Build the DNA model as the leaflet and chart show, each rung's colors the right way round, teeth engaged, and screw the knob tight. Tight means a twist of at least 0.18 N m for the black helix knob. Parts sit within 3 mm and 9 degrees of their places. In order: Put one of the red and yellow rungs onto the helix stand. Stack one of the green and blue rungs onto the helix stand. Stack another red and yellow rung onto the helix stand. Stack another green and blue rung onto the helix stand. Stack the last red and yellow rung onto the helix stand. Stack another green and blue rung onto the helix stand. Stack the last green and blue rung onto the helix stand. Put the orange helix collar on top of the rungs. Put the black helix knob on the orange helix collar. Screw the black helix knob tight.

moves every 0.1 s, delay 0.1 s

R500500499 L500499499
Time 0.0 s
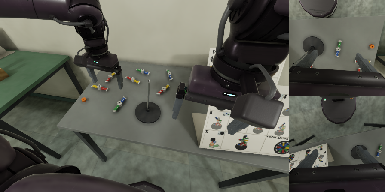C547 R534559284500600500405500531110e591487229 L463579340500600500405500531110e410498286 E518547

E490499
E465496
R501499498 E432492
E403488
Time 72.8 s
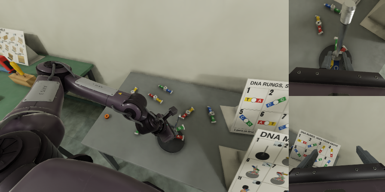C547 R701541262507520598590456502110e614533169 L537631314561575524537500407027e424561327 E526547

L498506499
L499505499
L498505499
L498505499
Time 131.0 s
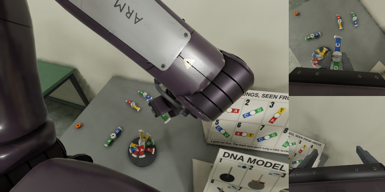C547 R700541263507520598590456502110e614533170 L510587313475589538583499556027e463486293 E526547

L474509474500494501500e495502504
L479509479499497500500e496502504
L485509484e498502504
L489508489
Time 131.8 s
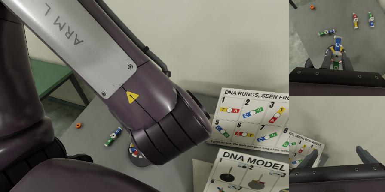C547 R700541263507520598590456502110e614533170 L497593299471589535577500564027e458487295 E526547

hold
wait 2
L499502500
L499504499
L498505499
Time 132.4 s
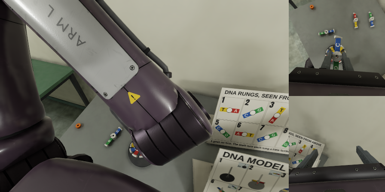C547 R700541263507520598590456502110e614533170 L497594299471589535577500564027e459487296 E526547

L498504500
L498504500
L499504499
L499504499
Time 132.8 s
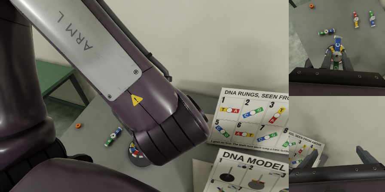C547 R700541263507520598590456502110e614533170 L497596299471589535577500564027e460488297 E526547

L499503499
L498502499
L498502500
L498502500
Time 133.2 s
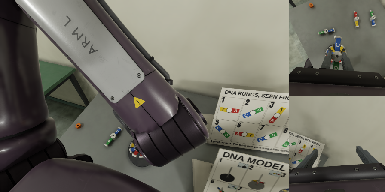C547 R700541263507520598590456502110e614533170 L497597299471589535577500563027e461489297 E526547

L499502499
L499503499
L499504499
L499505500
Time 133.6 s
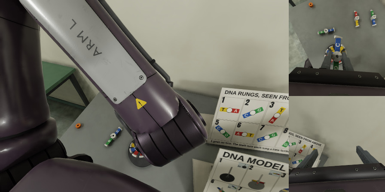C547 R700541263507520598590456502110e614533170 L497599299471589535577500564027e462489298 E526547

L498505500
L498505499
L499505499
L499505500
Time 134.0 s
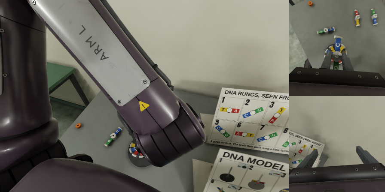C547 R700541263507520598590456502110e614533170 L497601299471589535577500563027e464490299 E526547

L499505500500499500500
L499505499
L499505499
L498505499
